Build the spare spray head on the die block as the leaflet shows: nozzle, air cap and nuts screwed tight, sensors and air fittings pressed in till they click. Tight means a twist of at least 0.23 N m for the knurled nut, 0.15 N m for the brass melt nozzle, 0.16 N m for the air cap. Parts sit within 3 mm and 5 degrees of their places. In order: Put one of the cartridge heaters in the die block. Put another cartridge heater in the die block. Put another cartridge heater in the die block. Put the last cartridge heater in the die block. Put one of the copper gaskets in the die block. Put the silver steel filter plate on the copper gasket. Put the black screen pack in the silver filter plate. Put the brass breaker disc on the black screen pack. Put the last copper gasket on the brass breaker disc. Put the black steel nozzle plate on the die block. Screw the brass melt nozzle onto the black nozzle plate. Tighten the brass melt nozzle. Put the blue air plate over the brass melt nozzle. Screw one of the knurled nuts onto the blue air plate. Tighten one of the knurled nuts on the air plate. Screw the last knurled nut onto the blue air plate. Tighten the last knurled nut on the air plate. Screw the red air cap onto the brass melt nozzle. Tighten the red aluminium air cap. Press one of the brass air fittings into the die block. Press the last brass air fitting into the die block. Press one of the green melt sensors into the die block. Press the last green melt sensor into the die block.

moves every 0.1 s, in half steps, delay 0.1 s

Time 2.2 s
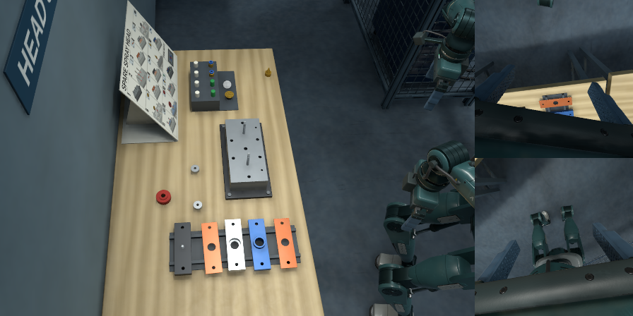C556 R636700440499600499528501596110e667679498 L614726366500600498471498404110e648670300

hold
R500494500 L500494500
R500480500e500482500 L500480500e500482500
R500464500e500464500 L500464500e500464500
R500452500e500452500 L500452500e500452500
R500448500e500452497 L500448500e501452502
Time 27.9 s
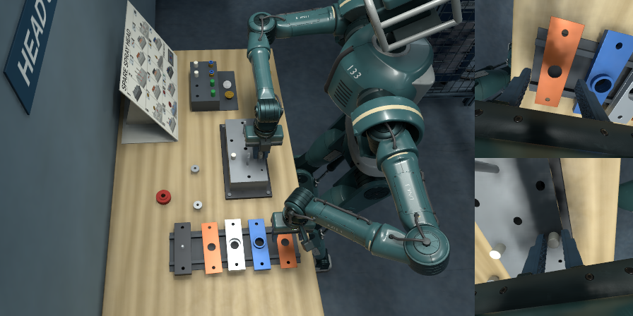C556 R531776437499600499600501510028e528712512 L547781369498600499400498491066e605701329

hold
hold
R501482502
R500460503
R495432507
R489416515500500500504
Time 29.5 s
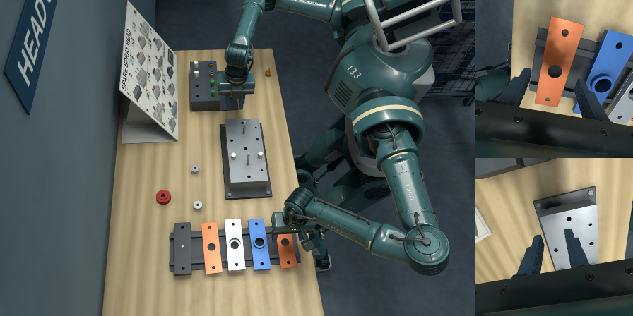C556 R506760478499600499600501510032e532704549 L547781369498600499400498491066e605701329

R431524610
R431526613
R432526611
R435526609
R436526603
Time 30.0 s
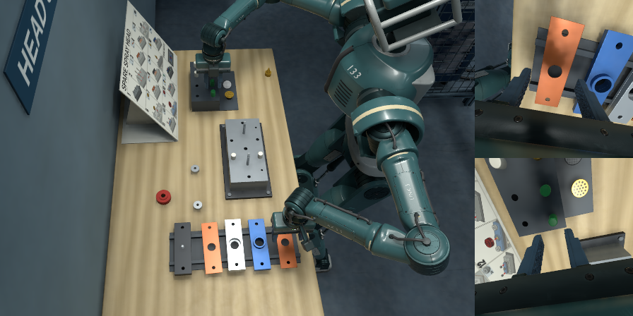C556 R488767507500600500600501510032e539707562 L547781369498600499400498491066e605701329

R439524598
R450520583
R463514564
R474508541
R486504523
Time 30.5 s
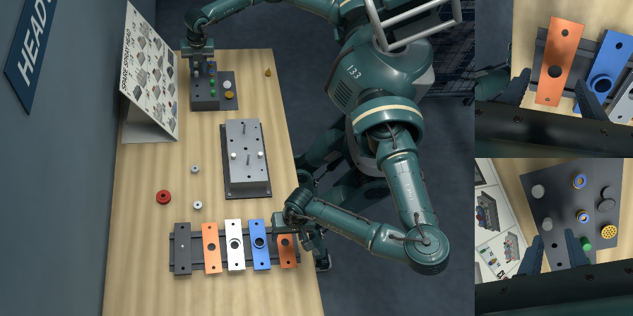C556 R477771527500600500600501510032e541709564 L547781369498600499400498491066e605701329

R494502511
R498500504
hold
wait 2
R499516498
R499530498
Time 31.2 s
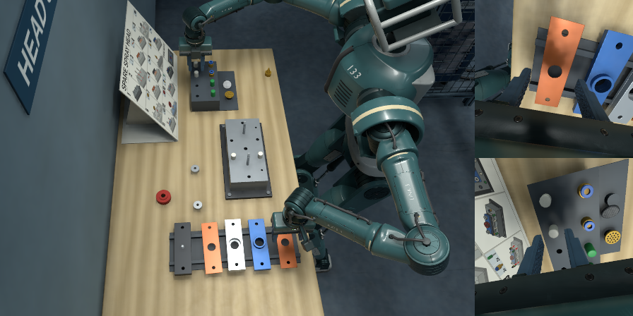C556 R476771528499600500600501510032e541710564 L547781369498600499400498491066e605701329

R500538497
R499532498
R499518498
R500506500
hold
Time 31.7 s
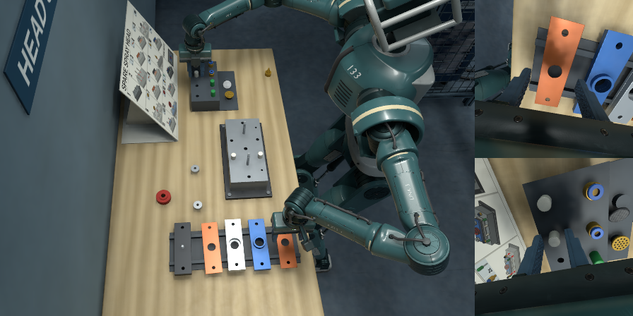C556 R476779527499600500600501510032e540713563 L547781369498600499400498491066e605701329

R501500502500500500468
hold
R500500500
hold
hold
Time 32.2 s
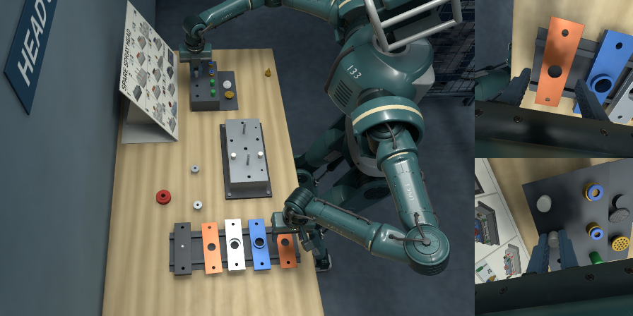C556 R476779528499600500600501510014e540713563 L547781369498600499400498491066e605701329

hold
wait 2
R502480499
R502458499
R500432500
R502420496
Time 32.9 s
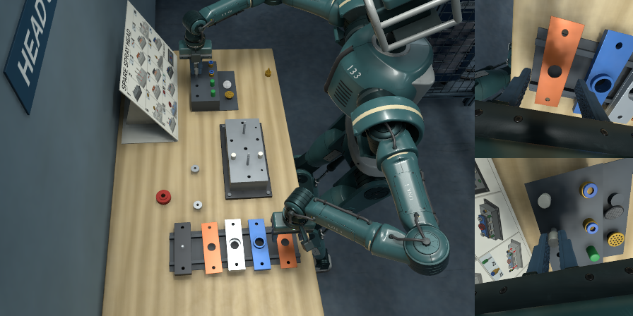C556 R476771528499600500600501510014e541709564 L547781369498600499400498491066e605701329

R510426478
R520446453e495470494
R531464423 Le500504500
R541476398
R551490382
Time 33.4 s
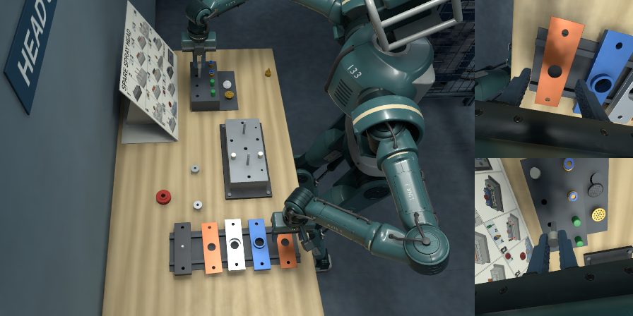C556 R482758513499600500600501510014e539703561 L547781369498600499400498491066e606702329

R553494378
R553496378e472490443
R551496379 Le500500500
R550494380
R553494380
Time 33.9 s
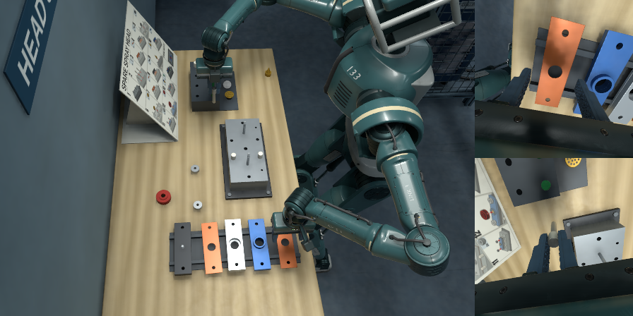C556 R495756481499600500600501510014e532701546 L547781369498600499400498491066e606702329

R554502382
R553506388
R542518408
R530526431
R516528460
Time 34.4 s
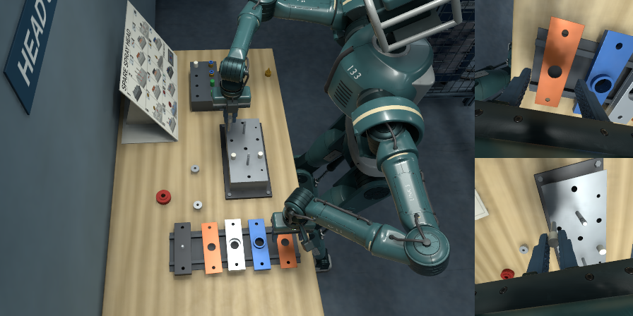C556 R507759455499600501600501510014e528702527 L547781369498600499400498491066e606702329

R506520482
R502512496
hold
hold
hold
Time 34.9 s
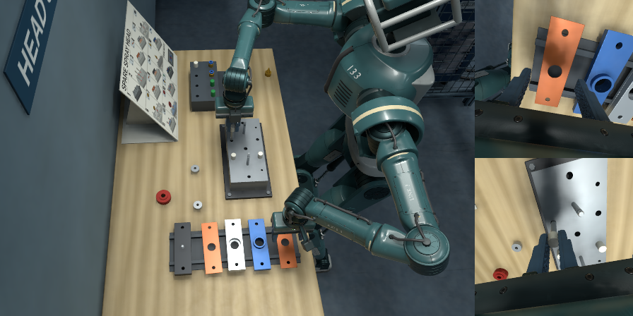C556 R508762453499600500600501510014e527704525 L547781369498600499400498491066e606702329

hold
R498502501499500498500
R498508501
R500512500
R500512500
R502512499
R500508500
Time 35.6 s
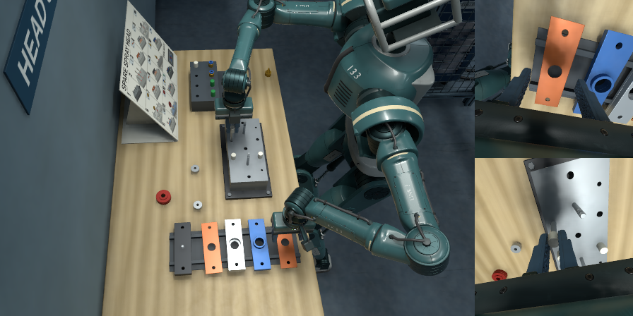C556 R508765453500600499600500510014e527706525 L547781369498600499400498491066e606702329

R500502500500500500500
hold
hold
R500514500
R500530500
R499538498
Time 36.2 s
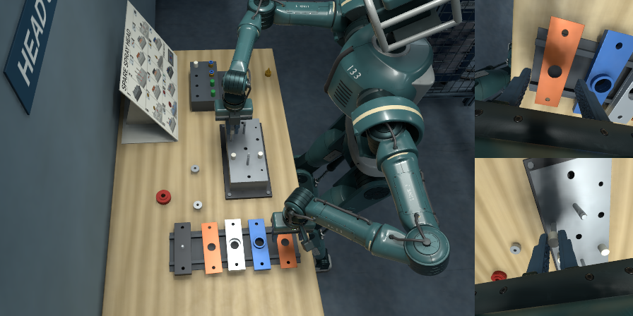C556 R508767453500600499600500510014e527707525 L547781369498600499400498491066e606702329

R499538498
R499534498
R500530500500500500514
R498518501
hold
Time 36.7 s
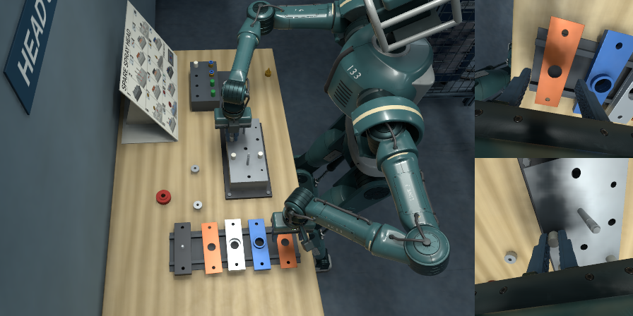C556 R508776452500600499600500510014e528711525 L547781369498600499400498491066e606702329

hold
hold
hold
hold
R502500499
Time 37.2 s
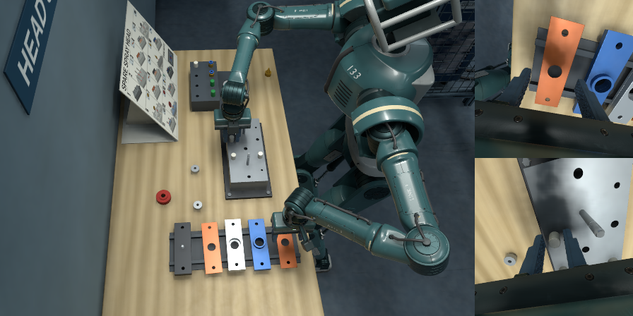C556 R508776453500600499600500510028e528711525 L547781369498600499400498491066e606702329

hold
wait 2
R500482500
R500464503
R491456521
R483460544500500500504
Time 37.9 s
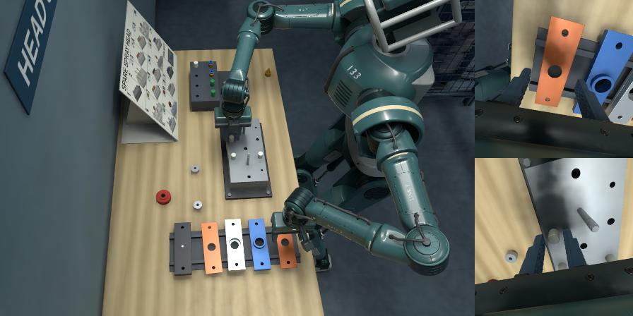C556 R508772453500600499600500510028e528708526 L547781369498600499400498491066e606702329

R469474574
R459490599
R453502614
R455508619
R456510617
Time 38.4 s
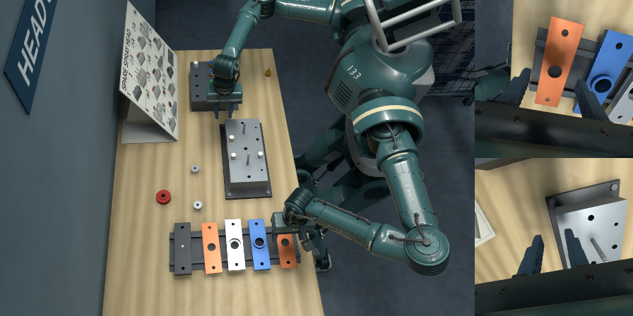C556 R498767476500600499600500510032e531707546 L547781369498600499400498491066e606702329

R455510619501500502500
R456510620
R456510623
R456508620
R455506619
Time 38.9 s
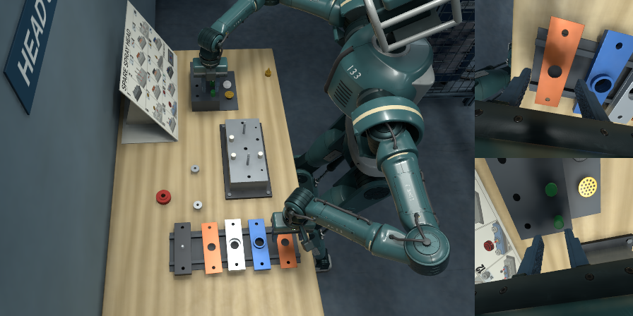C556 R487770507499600499600501510032e539708562 L547781369498600499400498491066e606702329

R455506616
R460504609
R466502593503500500500
R473502573
R484502548
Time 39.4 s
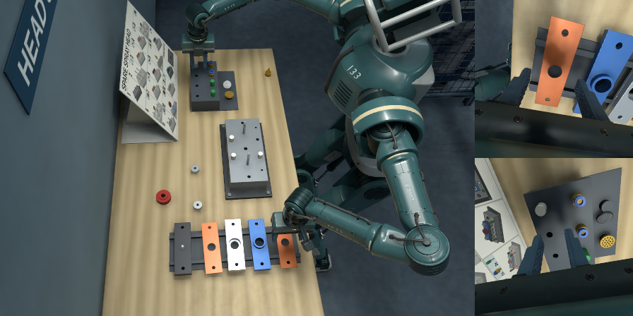C556 R477771535499600500599501510032e543708568 L547781369498600499400498491066e606702329

R491502529
R495500512
R498500504
hold
hold
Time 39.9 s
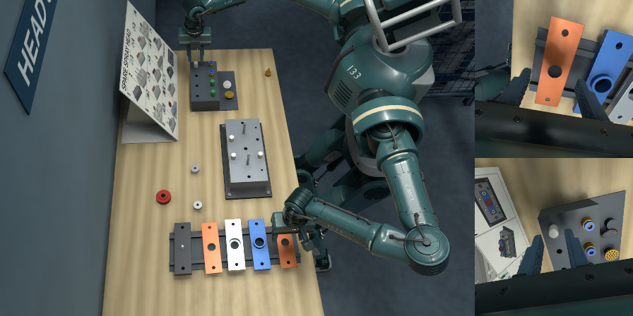C556 R475771540499600500599501510032e544709568 L547781369498600499400498491066e606702329

R500516500
R498532501
R500538500
R499530498
R499518498
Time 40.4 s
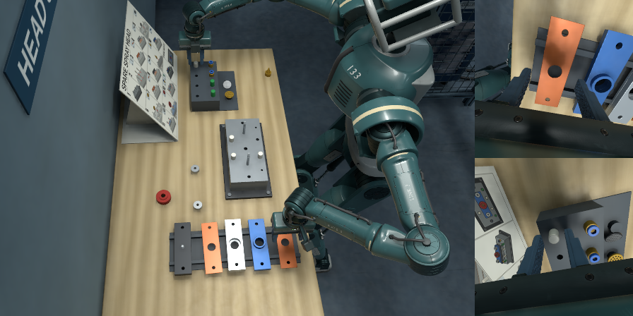C556 R475777540499600500599501510032e543712567 L547781369498600499400498491066e606702329

R499506498
hold
R500500500500500500468
hold
hold
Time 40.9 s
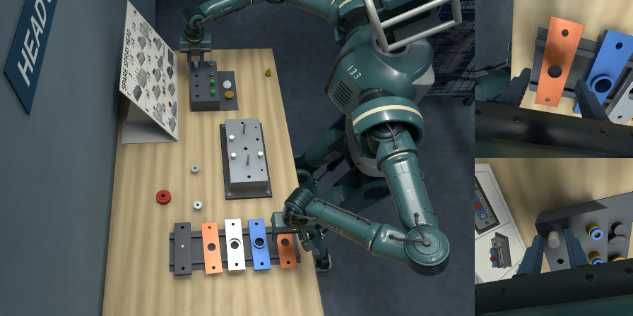C556 R475779540499600500600501510024e543712567 L547781369498600499400498491066e606702329

hold
hold
hold
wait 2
R500482500
R501460502
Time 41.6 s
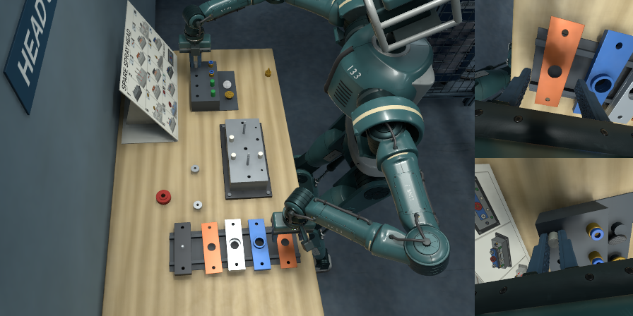C556 R475778540499600501599500510014e543711567 L547781369498600499400498491066e606702329

R500432500
R502416499
R506420489
R514436477
R533458450e504472505
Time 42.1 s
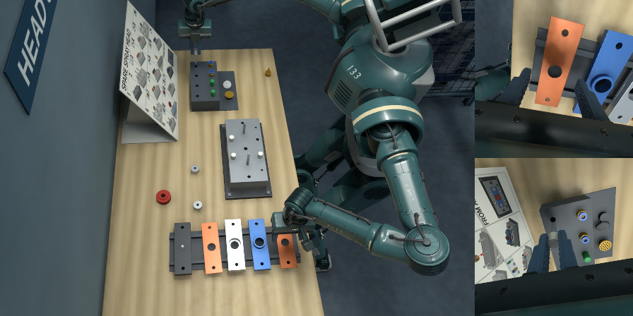C556 R476759538499600500599501510014e544704569 L547781369498600499400498491066e606702329

R551474424e504478505
R564486405e500492500
R567492397e492500491
R570498392e488496484
R570500389 Le500504500
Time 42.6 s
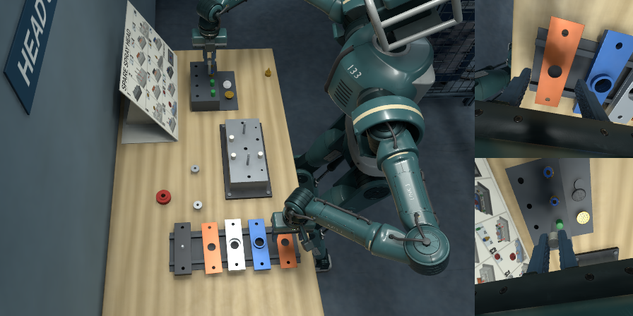C556 R492755514499600501600501510014e543701568 L547781369498600499400498491066e606702329

R573502389 L500500500
R572500390
R572506390
R568502389
R569502387
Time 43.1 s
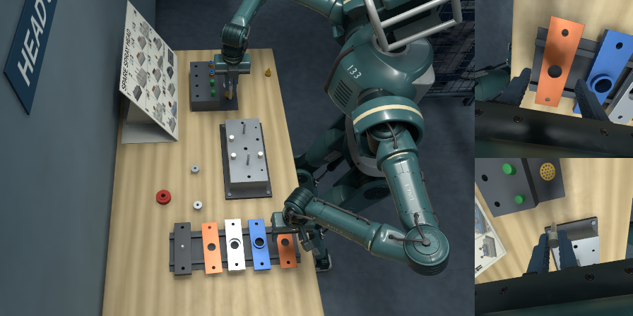C556 R510756485499600501600501510014e536699555 L547781369498600499400498491066e605702329

R570502389
R570506392
R565510398
R553520417
R537526442
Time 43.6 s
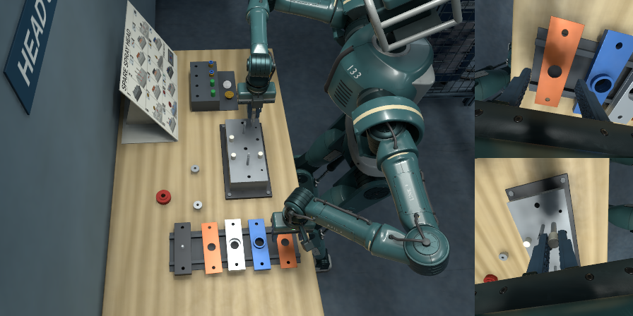C556 R527758459499600501599501510014e528700533 L547781369498600499400498491066e605702329

R518526469
R507518486
R500510497
hold
hold
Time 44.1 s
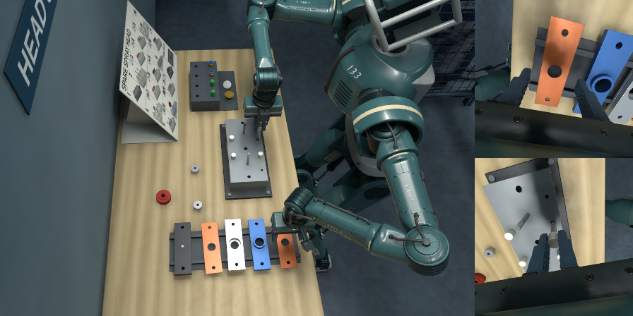C556 R530763454499600500600501510014e528703529 L547781369498600499400498491066e606702329

hold
R500502500497500500500
R500504500
R500508500
R502510499
R500512497
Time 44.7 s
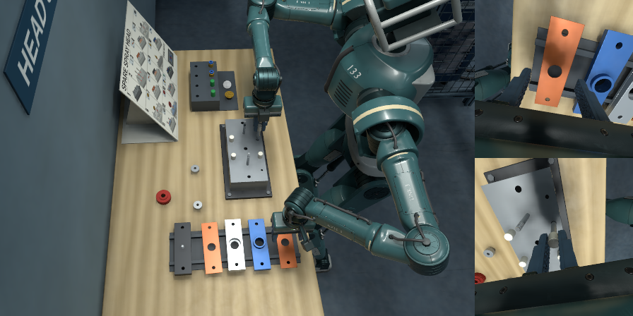C556 R530764454499600499600501510014e528704530 L547781369498600499400498491066e606702329

R499512498
R499510498
hold
R502500499
hold
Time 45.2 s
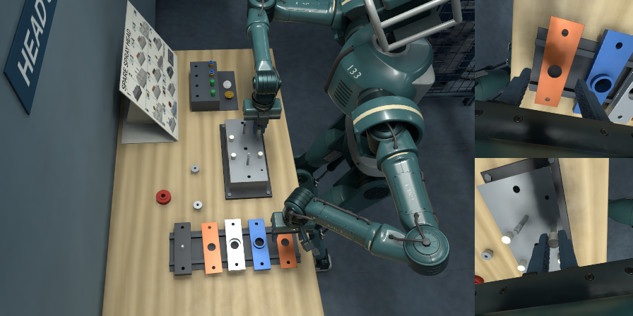C556 R529766454499600500600501510014e528705529 L547781369498600499400498491066e606702329

hold
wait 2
R500498497
hold
hold
R502514499
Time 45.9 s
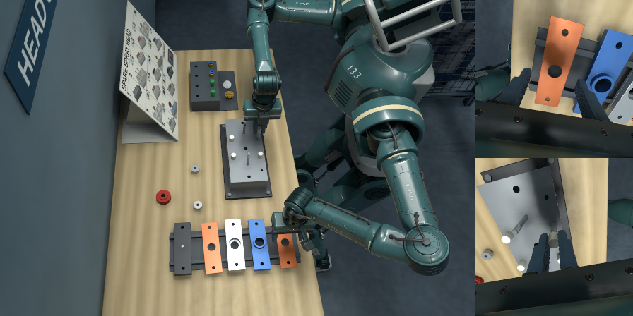C556 R530766454499600500600501510014e528704529 L547781369498600499400498491066e606702329

R502528499 L500502500
R502538499 L499516498
R499540498 L499530498
R499538498 L499536498
R499530498 L500534497
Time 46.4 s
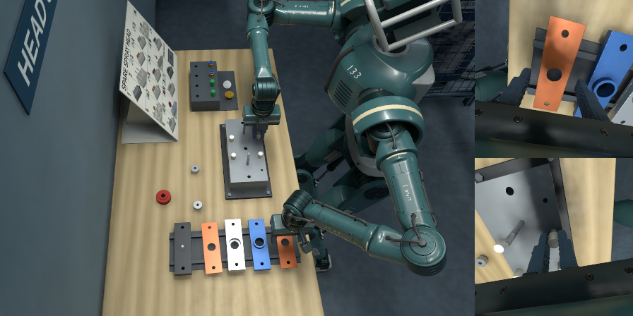C556 R529774454499600500600501510014e528709529 L547786369498600499400498491066e603703329

R500516497 L500520497
R500506497
hold
R499502498497500500514 L500500500500500500460
L498500501500500500460
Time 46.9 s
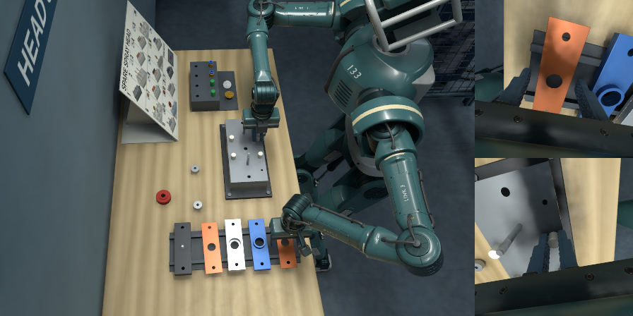C556 R529776454499600500600501510015e528710529 L547789368498600499400498491066e602703329

L500500500500500500460
R500500500 L500500500500500500460
L500500500500500500460
L500500500500500500490
L500500500500500500490
L500500500500500500490
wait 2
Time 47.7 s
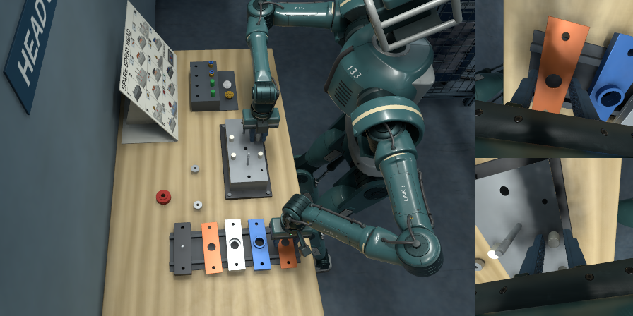C556 R529777454499600499600501510028e528711529 L547789368498600499400498491047e602703329

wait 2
R500480503 L500480500
R498456504 L498458501
R495430510 L495436512
R493420517 L492428531
R491426529 L482428555
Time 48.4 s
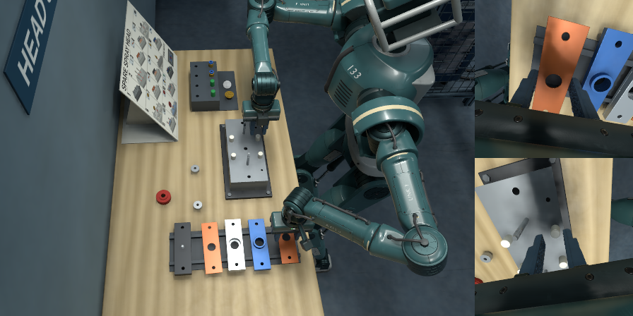C556 R528764456499600499600501510028e528704532 L546777371498600499400498491047e604702329

R486446542502500499472 L470436579
R479472558 L463448598
R472492572 L460458606
R465516588 L456464615
R461536602501500502500 L455464619500498500500e353522553
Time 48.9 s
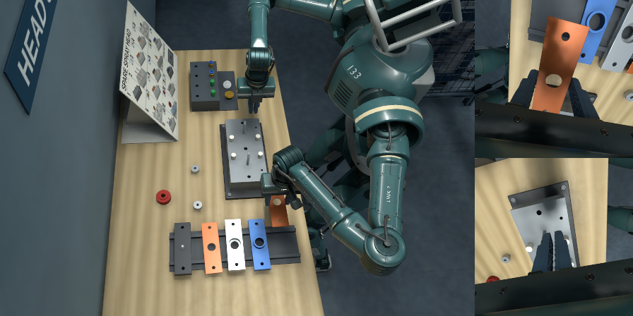C556 R523758472500600499600500510000e532701547 L537764396498600499400498491047e577710333

R460548609 L452464621e353512574
R459550612 L453464620e366506584
R458550616 L454462621e378500598
R457552619 L453464617e395492602
R458550616 L458472608e417490596
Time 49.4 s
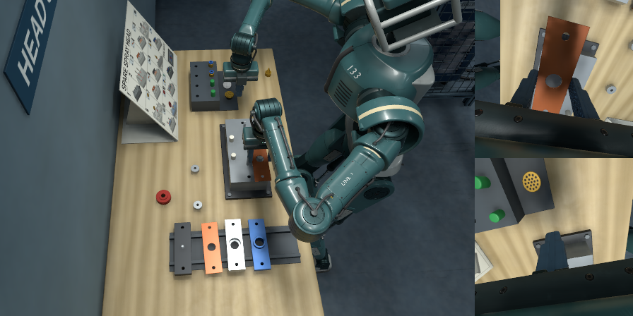C556 R512770501499600499600501510000e544707569 L525755427498600498400498491047e543711356

R462550612 L464486592e437496586
R468542597 L472510569e460504564
R476536579 L481532548
R482522553 L490536525
R488514529 L497526508
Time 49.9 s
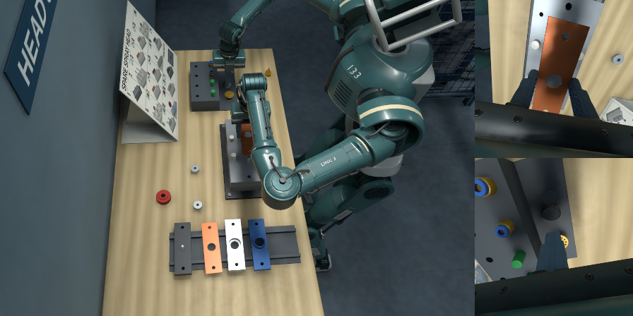C556 R504781525499600499600501510000e554710579 L518758444498600498400498490047e533712371

R494506511 L500514500
hold
L500500500
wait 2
L500498500500502500500
L501500502
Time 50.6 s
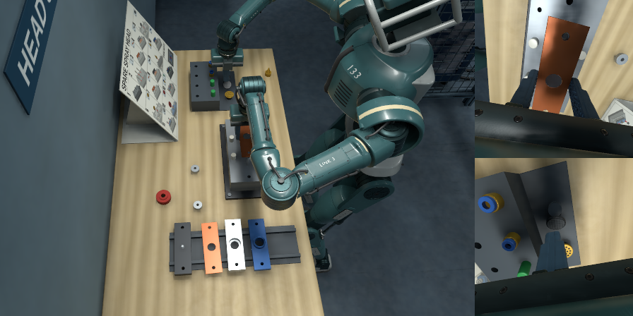C556 R503781526499600500600501510000e554710579 L518760444498600499400498491047e533713371

L501504502
L500510500
L500518500
L500522500
L499520498
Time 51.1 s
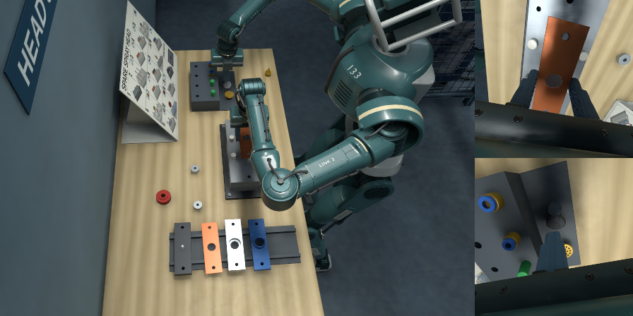C556 R503781526499600500600501510000e554710579 L518763444498600499400498491047e533715371

L495514497
L495510497
L496508498
R500500500502500499500 L501506504
L507504508
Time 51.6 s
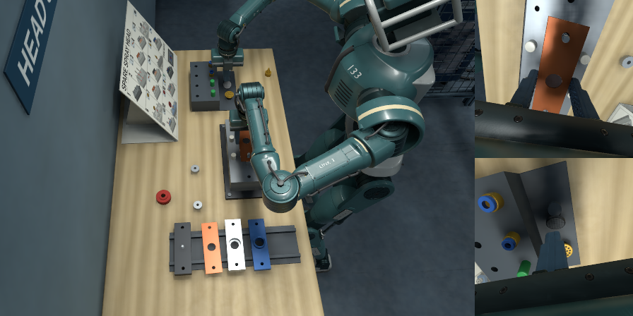C556 R503781526499600500600501510000e554710579 L518765444498600499400498491047e534716371

L504508505
L500506500
R500500500 L498504501
hold
hold
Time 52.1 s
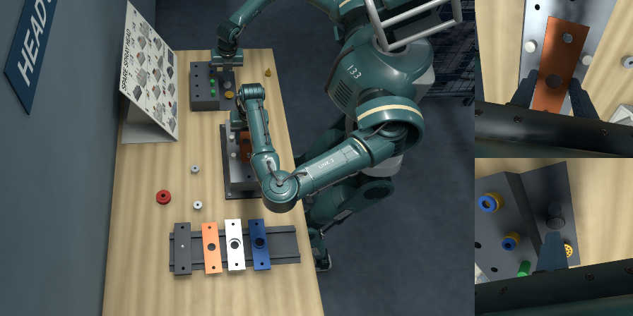C556 R503781526500600500600500510000e553710579 L518767444498600499400498491047e534717371

hold
L500510500
L501522502
L503530500
L501530502
L501528502
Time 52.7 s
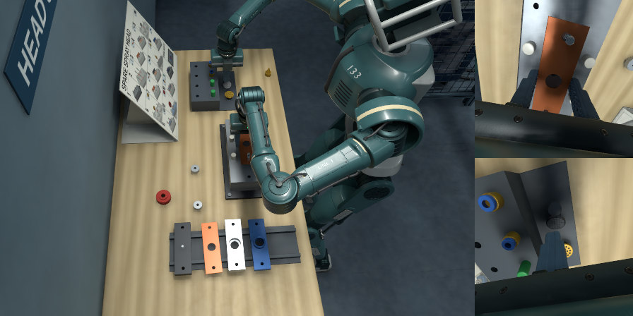C556 R503781526500600500600500510000e553710579 L519772444498600499400498491047e534720371

L501524502500500500515
L501514502
hold
hold
hold
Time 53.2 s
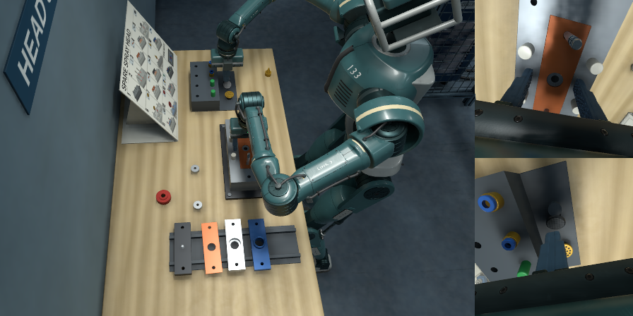C556 R503781526500600500600500510000e553710579 L519776444498600499400498492062e534721371

hold
L499482496
L499464490
L497454476
L495460457500500500503
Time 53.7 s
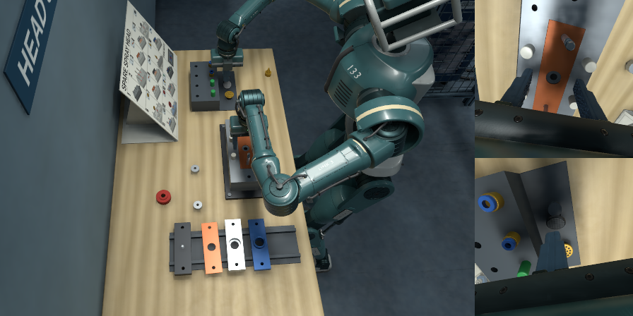C556 R503781526500600500600500510000e553710579 L519770442498600499400498491062e535718369

L491476431
L490494409500500500495e548482427
R500500500 L488510391
L486520380
L485526373
